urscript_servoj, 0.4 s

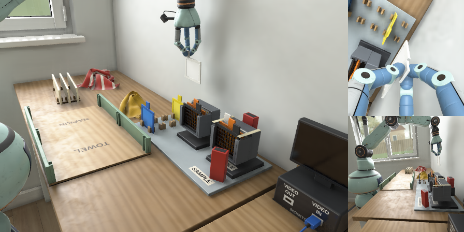R joints 6 44 57 1 68 5, 662 -73 273, 11 -1 -99, 97 -20 11, 0, tips 0 -10 146, 5 4 146, -5 4 146. Torso joints 313. Base. Camera -48 -741 462, 63 65 -41, 72 -69 2
servoj([0.1134, 0.7668, 0.9926, 0.0142, 1.1877, 0.0800])
rq_move(255)
set_thumb([0.000, -0.010, 0.146])
set_index([0.005, 0.004, 0.146])
set_middle([-0.005, 0.004, 0.146])
set_torso([0.313])
set_base([0.000, 0.000, 0.0000])

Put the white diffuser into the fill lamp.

servoj([0.2853, 0.6692, 1.1689, 0.0863, 1.1681, -0.1164])
rq_move(199)
set_thumb([0.000, 0.015, 0.130])
set_index([-0.024, -0.014, 0.118])
set_middle([0.024, -0.014, 0.118])
